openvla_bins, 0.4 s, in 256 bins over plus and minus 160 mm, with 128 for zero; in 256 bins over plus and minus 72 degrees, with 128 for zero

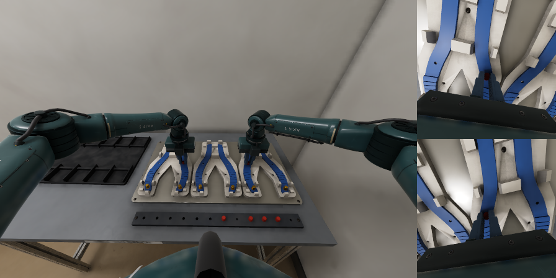R 176 100 611, 0 78 62, 100 1 -1, 12. L -112 97 614, -1 78 62, 100 2 0, 12. Base. Camera 1362, 0 -79 -62

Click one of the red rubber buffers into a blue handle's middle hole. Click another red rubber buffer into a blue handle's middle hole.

128 131 130 128 128 128 1 128 130 130 128 128 128 1 128 128 128
